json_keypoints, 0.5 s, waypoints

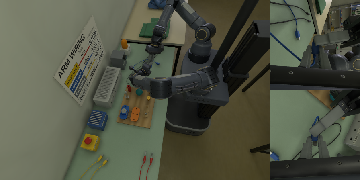R 419 5 144, 19 45 -87, 75 51 42, 13. L 409 30 138, -29 -90 -32, -32 -22 92, 15. Base. Camera 290 758 982, 19 -49 -85, -97 -22 -8
{"right": {"points": [395.9, -49.0, 248.4, 406.5, -3.8, 136.5, 431.0, 13.0, 150.5]}, "left": {"points": [444.6, 138.3, 175.9, 403.9, 26.2, 154.1, 414.9, 33.9, 121.9]}, "base": [0.0, 0.0, 0.000]}

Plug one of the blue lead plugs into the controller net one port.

{"right": {"points": [394.9, -52.2, 254.0, 399.2, -11.4, 138.5, 436.4, 14.2, 159.6]}, "left": {"points": [445.0, 145.8, 177.4, 406.6, 35.2, 149.0, 413.1, 39.7, 130.2]}, "base": [0.1, 0.0, 0.000]}
